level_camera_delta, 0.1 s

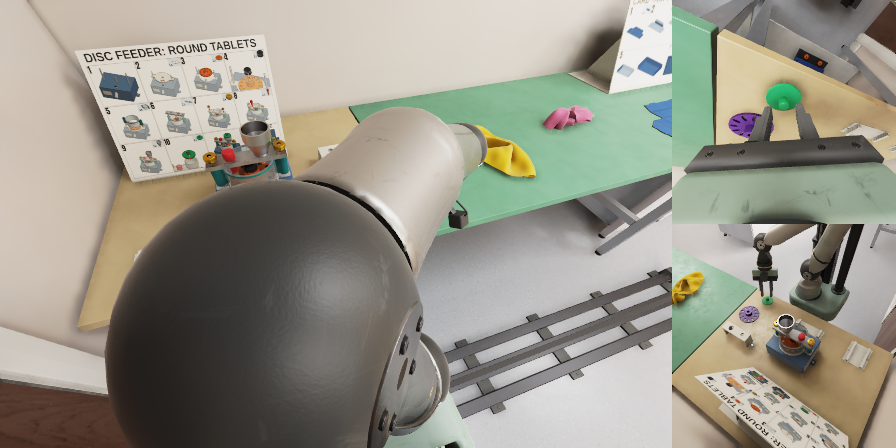R 112 436 368, -27 93 25, -69 0 -73, 33. Base. Camera 485, 0 79 62, 100 0 0

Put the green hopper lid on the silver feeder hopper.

R496515504500500500500 B500500500
